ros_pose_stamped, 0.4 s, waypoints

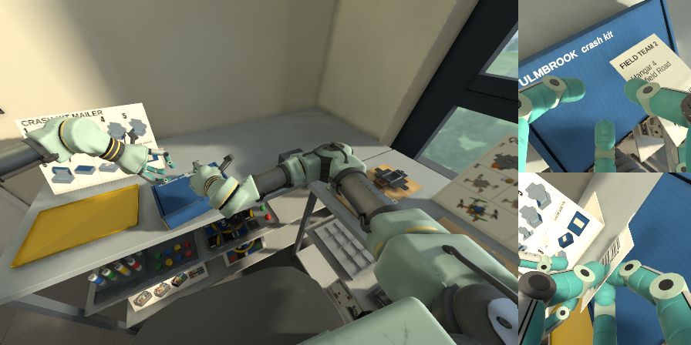R 576 46 1014, 87 34 -36, -34 -11 -93, 0, tips 0 -8 146, 5 4 146, -6 3 147. L 623 149 1008, 25 -52 -82, 36 -73 57, 37, tips 0 26 147, 23 -13 147, -23 -13 147. Base. Head -17 42. Camera 107 -23 1406, 71 -22 -67, -30 -96 0
right_pose: {position: {x: 0.5763, y: 0.0462, z: 1.0142}, orientation: {x: -0.676, y: 0.472, z: -0.314, w: 0.471}}
right_gripper: {position: 0.0000}
right_thumb: {thumb_x: 0.0000, thumb_y: -0.0078, thumb_z: 0.1461}
right_index: {index_x: 0.0054, index_y: 0.0037, index_z: 0.1456}
right_middle: {middle_x: -0.0056, middle_y: 0.0034, middle_z: 0.1465}
left_pose: {position: {x: 0.6226, y: 0.1493, z: 1.0076}, orientation: {x: 0.929, y: 0.216, z: 0.066, w: 0.294}}
left_gripper: {position: 0.0370}
left_thumb: {thumb_x: 0.0000, thumb_y: 0.0264, thumb_z: 0.1467}
left_index: {index_x: 0.0229, index_y: -0.0131, index_z: 0.1468}
left_middle: {middle_x: -0.0233, middle_y: -0.0132, middle_z: 0.1469}
base: {forward: 0.0000, left: 0.0000, turn_left: 0.000}
head: {pan: -0.300, tilt: 0.733}

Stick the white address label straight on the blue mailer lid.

right_pose: {position: {x: 0.5865, y: 0.0522, z: 0.9835}, orientation: {x: -0.676, y: 0.472, z: -0.314, w: 0.471}}
right_gripper: {position: 0.0020}
right_thumb: {thumb_x: 0.0000, thumb_y: 0.0045, thumb_z: 0.1390}
right_index: {index_x: -0.0089, index_y: -0.0049, index_z: 0.1356}
right_middle: {middle_x: 0.0114, middle_y: -0.0062, middle_z: 0.1346}
left_pose: {position: {x: 0.6227, y: 0.1493, z: 1.0075}, orientation: {x: 0.929, y: 0.216, z: 0.066, w: 0.293}}
left_gripper: {position: 0.0369}
left_thumb: {thumb_x: 0.0000, thumb_y: 0.0271, thumb_z: 0.1461}
left_index: {index_x: 0.0235, index_y: -0.0135, index_z: 0.1463}
left_middle: {middle_x: -0.0233, middle_y: -0.0131, middle_z: 0.1465}
base: {forward: -0.0002, left: -0.0001, turn_left: 0.000}
